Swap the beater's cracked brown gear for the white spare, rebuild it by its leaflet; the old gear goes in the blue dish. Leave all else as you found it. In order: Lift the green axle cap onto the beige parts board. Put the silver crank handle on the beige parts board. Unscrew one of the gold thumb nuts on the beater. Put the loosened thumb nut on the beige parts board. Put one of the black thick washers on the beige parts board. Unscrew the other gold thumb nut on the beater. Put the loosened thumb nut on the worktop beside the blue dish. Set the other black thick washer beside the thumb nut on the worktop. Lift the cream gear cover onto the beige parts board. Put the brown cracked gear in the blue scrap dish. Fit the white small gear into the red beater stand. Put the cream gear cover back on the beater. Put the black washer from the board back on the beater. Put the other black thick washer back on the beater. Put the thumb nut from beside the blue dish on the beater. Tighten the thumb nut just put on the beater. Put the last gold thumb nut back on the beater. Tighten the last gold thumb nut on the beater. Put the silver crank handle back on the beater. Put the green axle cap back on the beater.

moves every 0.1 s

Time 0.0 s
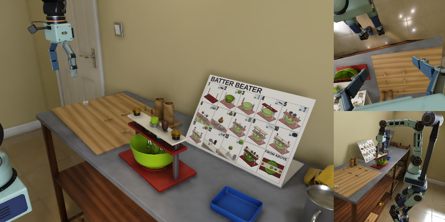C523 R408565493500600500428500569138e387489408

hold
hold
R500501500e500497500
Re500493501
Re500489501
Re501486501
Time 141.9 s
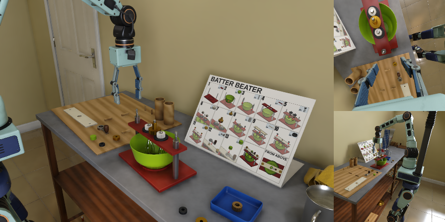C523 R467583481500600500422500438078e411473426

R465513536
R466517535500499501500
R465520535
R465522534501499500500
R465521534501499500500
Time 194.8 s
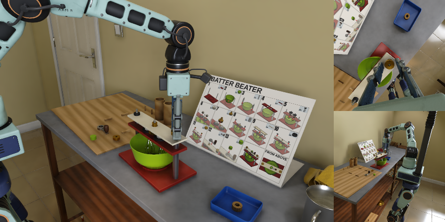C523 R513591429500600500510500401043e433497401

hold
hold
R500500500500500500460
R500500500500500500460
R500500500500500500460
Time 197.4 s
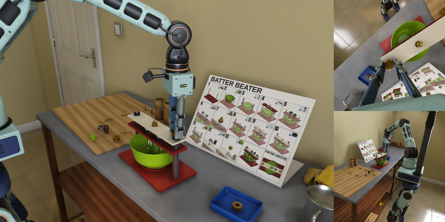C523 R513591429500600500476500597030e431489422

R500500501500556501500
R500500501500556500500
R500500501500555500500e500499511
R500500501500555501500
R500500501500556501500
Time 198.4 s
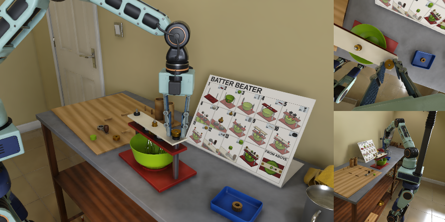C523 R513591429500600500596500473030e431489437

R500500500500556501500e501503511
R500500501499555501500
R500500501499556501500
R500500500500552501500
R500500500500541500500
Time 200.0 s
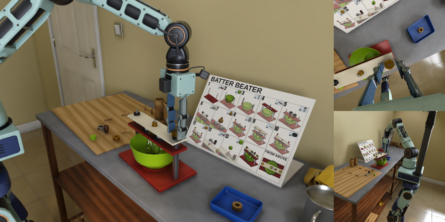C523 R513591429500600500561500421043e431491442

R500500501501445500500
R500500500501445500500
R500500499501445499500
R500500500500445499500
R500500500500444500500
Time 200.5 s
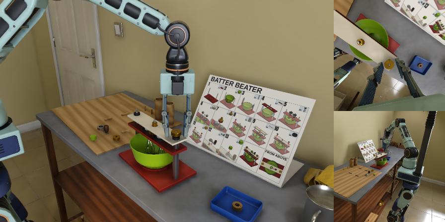C523 R513591429500600500599500513043e431489434

R500500500500444500500
R500500500501446500500
R499500500501445500500
R500500500500444500500
R500500500500444499500
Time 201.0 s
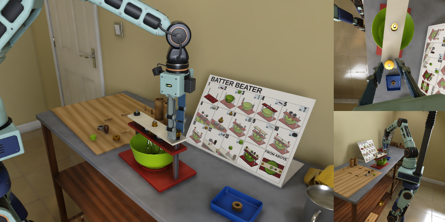C523 R513591429500600500548500588043e431489427

R500500500500445500500e500501484
R500500500500445500500
R501500500501446500500
R500500500501445500500
R500500500500445500500
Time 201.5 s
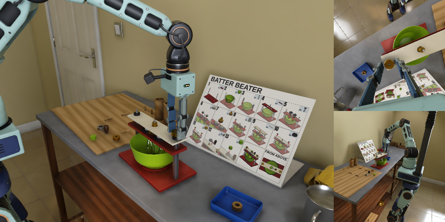C523 R513591429500600500441500581043e432490420

R500500500500444499500
R500500500500444499500
R500500499500444500500
R500500500500445500500e502506483
R500501500501445500500
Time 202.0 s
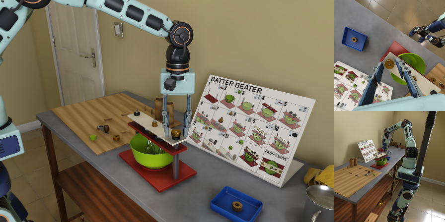C523 R513591429500600500401500489043e432491412

R499500500501445500500
R500500500500445499500
R500500500500445499500
R500500500500444500500
R500500500500445500500
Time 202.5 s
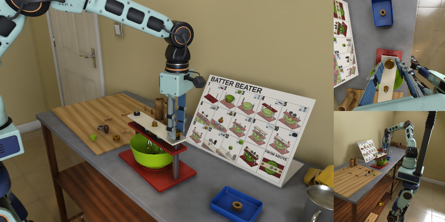C523 R513591429500600500459500409043e433495405

R500501500500447500500
R500500500500458500500
R500500500501472500500
R500500500500486500500
hold
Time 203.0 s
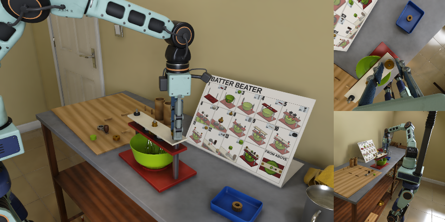C523 R513591429500600500515500401043e434497401

R500500500500500500500
R500500500500501500460
R500500500500500500460
R500500500500500500460
R500500500500500500463
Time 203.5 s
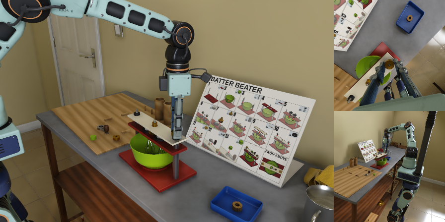C523 R513591429500600500515500401031e434497401

hold
hold
hold
hold
R500500500500522500500e499499502
R500500500500545500500
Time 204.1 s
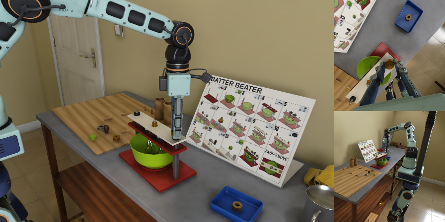C523 R513591429500600500502500400031e433497401

R500500500500553500500
R500500500500552500500
R500500501500553500500
R500500501500553501500
R500500501500553501500
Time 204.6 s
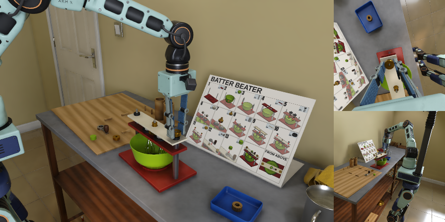C523 R513591429500600500417500444031e432493408

R500500501500553501500
R500500501499553501500
R500500501499552501500e500497511
R500500501499553501500
R500500501500553501500
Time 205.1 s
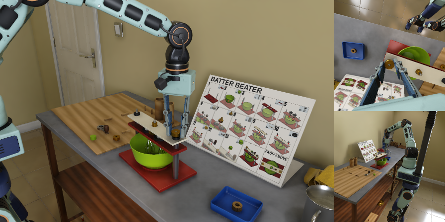C523 R513591429500600500408500539031e432490415

R500500501500553501500
R501500501500553501500
R501500501500554501500
R501500501500553500500
R501500501500552500500
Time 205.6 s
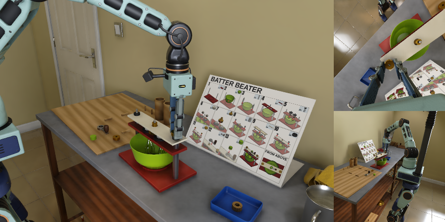C523 R513591429500600500483500599031e431489423

R501500500500552500500
R501500500500553500500
R501500500500553500500e500500510
R501500500500553500500
R501500500500553500500
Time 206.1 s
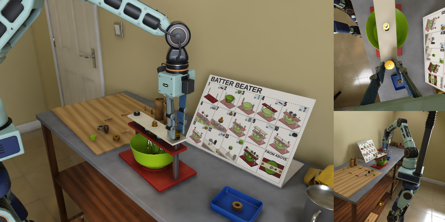C523 R513591429500600500573500568030e431489429

R500500500499553501500
R500500500499552501500
R500500500499553501500
R500500500500553500500
R500500500500554501500
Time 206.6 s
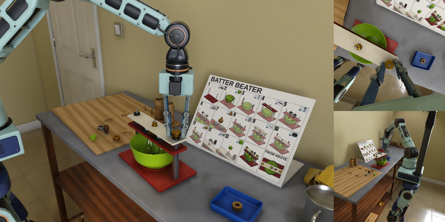C523 R513591429500600500599500486030e431489437

R500500500499554501500e502503511
R500500500499553501500
R500500500500552500500
R500500500500553500500
R500500500500551501500
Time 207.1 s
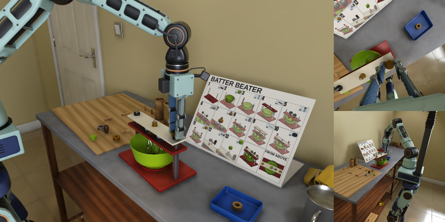C523 R513591429500600500533500405030e431491443

R500500500500541501500
R500500500500528500500
R500500500499515500500
hold
hold
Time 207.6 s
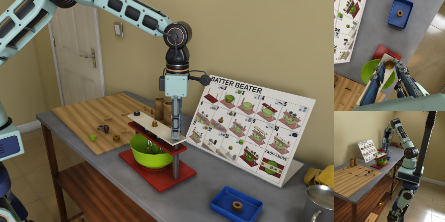C523 R513591429500600500488500401030e432492447

R500499500500500500516
hold
hold
hold
R500499500
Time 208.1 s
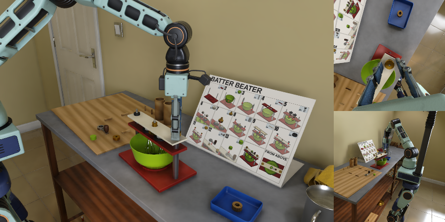C523 R513591429500600500488500401046e432492447

R499488501
R497477503500498500500
R492476509500485500500
R486483515500470500500
R482491520500459500500
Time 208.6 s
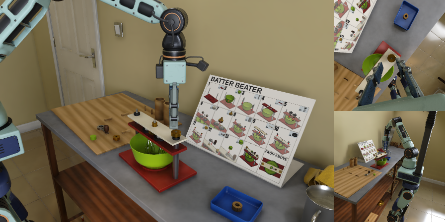C523 R509582433500600500511500401046e426487446

R480497521500453500500
R480500522500450500500
R480500523500449500500
R480499522500450501500
R480499522500450501500
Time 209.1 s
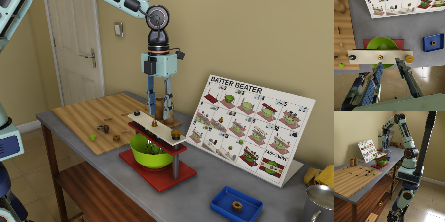C523 R498581444500600500586499449046e417479445

R480500522500450500500
R480500522501450500500
R479500522501450501500
R480500522500450501500
R480500522500450500500
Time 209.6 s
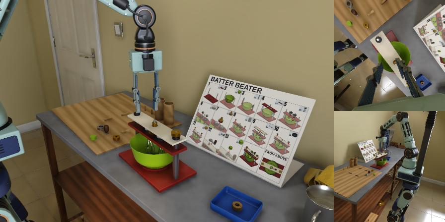C523 R487582456500600500592500540046e409474442

R480500522501450500500
R480500521501450500500
R480500521500450500500
R479499523500449501500
R480500522500451501500
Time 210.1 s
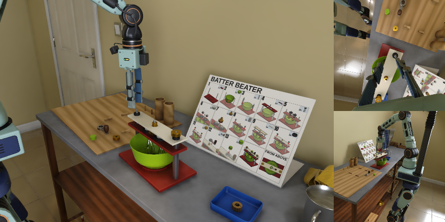C523 R477581467501600500529500596046e403471441

R481500522500451500500
R480500522500450500500
R479500522500449500500
R480500522501450501500
R480500522501451501500
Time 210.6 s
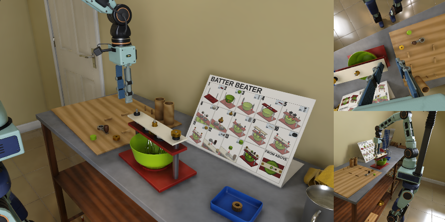C523 R465581480500600500433500574046e399469440

R480502521500451500500
R483512518500459500500
R486525516500468501500
R489539512500475501500
R492547510501480500500e525513507
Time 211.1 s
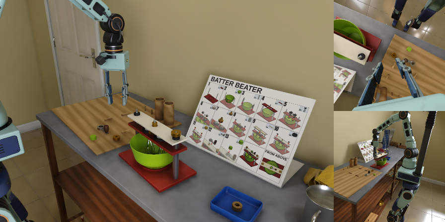C523 R456592490500600499401500512046e403471443

R492551508501482500500e529516508
R493552508501482500500
R493549508501484499500
R493547507500485499500
R495535504500490500500
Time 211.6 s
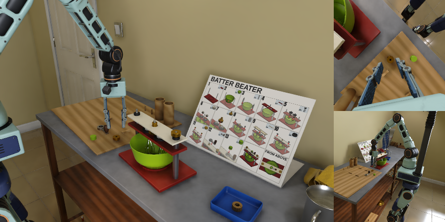C523 R452619494500600500402500480046e418481450

R498522502501495500500
R500510501501498499500
R500503500
hold
R500499500500500500500
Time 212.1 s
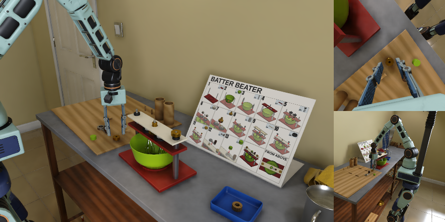C523 R452625494500600500403500475046e421484453

hold
R500501500
R500508500500502500500
R500514500500503500500
R501515501500503500500
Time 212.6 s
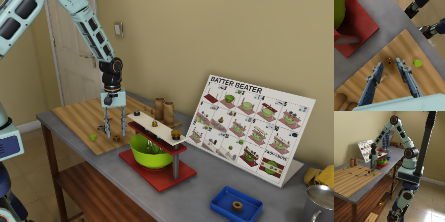C523 R452628494500600500403500477046e422486454

R501512501500502500500
R500507500
hold
hold
R500499500500500500460
R500500500500500500460
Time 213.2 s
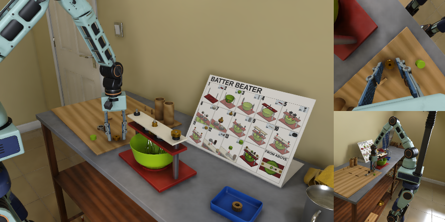C523 R452632495500600500402500479046e424488456

R500500500500500500460
R500500500500500500460
R500500500
hold
hold
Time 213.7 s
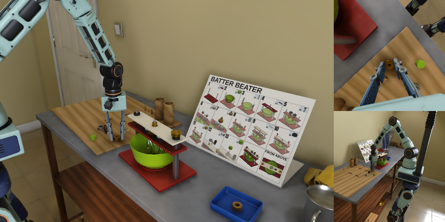C523 R452632495500600500402500479030e424488456

hold
R500494500
R500488500
R500484500
R500486500
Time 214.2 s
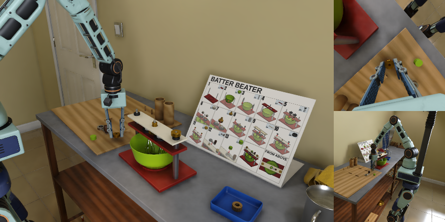C523 R452627495500600500402500479030e422486454

R500491500
hold
hold
hold
R502488499500496500500
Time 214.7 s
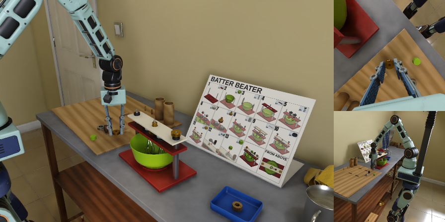C523 R452625495500600500402500478030e421484453

R504476497500491500500
R508463493500483500500
R511457490500476500500
R513453489500472500500
R513452489500471501500
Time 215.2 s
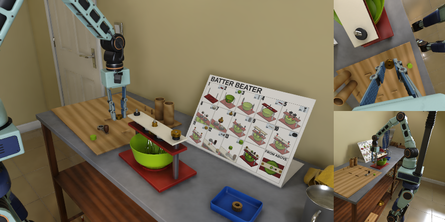C523 R457603490501600500419501442030e414476441

R513452489500472501500
R514454488500472500500
R516460486500471500500
R517468485499469500500
R519477484499462500500
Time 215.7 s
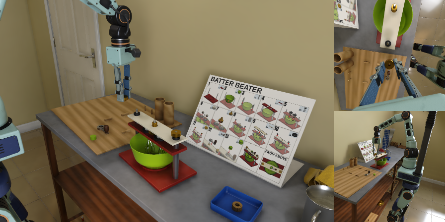C523 R466581483500600500463500407030e408472431

R520483484500455500500
R520488483501452500500
R520490483500453500500
R517493485500460500500
R513495489500469500500
